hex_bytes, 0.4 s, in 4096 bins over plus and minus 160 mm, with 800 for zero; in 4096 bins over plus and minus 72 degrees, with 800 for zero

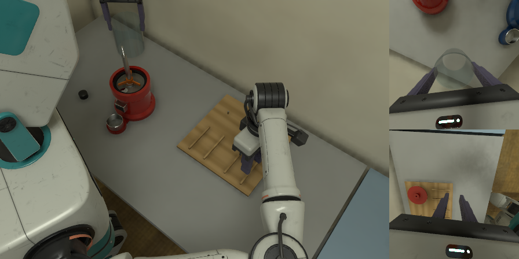R 141 794 432, 0 100 0, -70 0 -71, 34. L -252 868 1041, 0 100 0, -100 0 4, 108. Base. Camera 996, 0 83 56, 100 0 0

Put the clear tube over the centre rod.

800800800800800800BC49E45EC5338008008003C8800800800
